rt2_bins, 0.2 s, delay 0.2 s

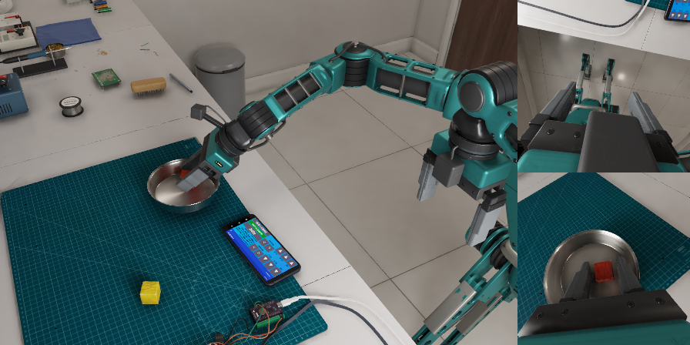R 609 -477 35, 63 -35 -69, -49 -87 0, 44. L 345 -32 198, 0 0 -100, 0 -100 0, 94. Camera 837 321 726, -34 -69 -64, -89 45 -1

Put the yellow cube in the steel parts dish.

0 129 129 142 128 128 128 135 128 128 128 128 128 128 0
